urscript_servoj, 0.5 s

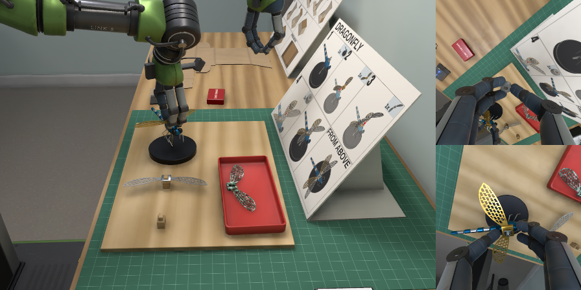R joints -16 15 64 37 -90 74, 493 -40 103, -1 -4 -100, 48 -88 3, 26, tips 0 -22 145, 12 21 147, -12 21 147. L joints -7 35 52 27 -56 134, 714 103 211, 0 0 -100, 73 -69 0, 5, tips 0 11 144, 12 -13 145, -12 -9 145. Torso joints 841. Base. Camera 569 -835 544, 3 84 -54, 100 -4 0
servoj([-0.2777, 0.2622, 1.1238, 0.6447, -1.5750, 1.2995]) # right
rq_move(202) # right
set_thumb([0.000, -0.022, 0.145]) # right
set_index([0.012, 0.021, 0.147]) # right
set_middle([-0.012, 0.021, 0.147]) # right
servoj([-0.1195, 0.6044, 0.9053, 0.4797, -0.9715, 2.3379]) # left
rq_move(245) # left
set_thumb([0.000, 0.011, 0.144]) # left
set_index([0.012, -0.013, 0.145]) # left
set_middle([-0.012, -0.009, 0.145]) # left
set_torso([0.841])
set_base([0.000, 0.000, 0.0000])

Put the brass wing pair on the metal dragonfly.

servoj([-0.2777, 0.2526, 1.1679, 0.6450, -1.6024, 1.3202]) # right
rq_move(199) # right
set_thumb([0.000, -0.023, 0.145]) # right
set_index([0.012, 0.022, 0.147]) # right
set_middle([-0.012, 0.022, 0.147]) # right
rq_move(254) # left
set_thumb([0.000, -0.005, 0.136]) # left
set_index([0.012, 0.004, 0.137]) # left
set_middle([-0.012, -0.001, 0.142]) # left
set_base([0.000, 0.000, 0.0004])
